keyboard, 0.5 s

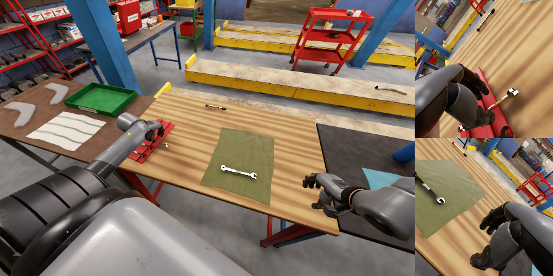R 349 507 184, 0 100 0, 11 0 99, 50, tips 17 13 124, 27 80 125, 6 80 124, -16 80 121. L -264 605 521, -12 99 6, -44 0 -90, 32, tips 17 -22 124, 26 -71 125, 6 -71 125, -13 -40 67. Base. Camera 651, 0 76 65, 100 0 0

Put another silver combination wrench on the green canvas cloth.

R> x1 L> a1 f12 w1 x1
